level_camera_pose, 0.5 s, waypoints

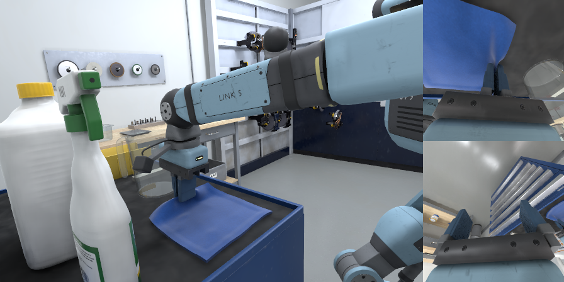R 200 53 772, 0 100 0, -3 0 -100, 94. L -72 208 473, -6 100 6, -70 -9 71, 5. Camera 244, -2 21 98, 100 8 0
R550513443500600500497500400094 L482552368494600506430491571005

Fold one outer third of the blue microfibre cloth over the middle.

L492551358479596521432470568006
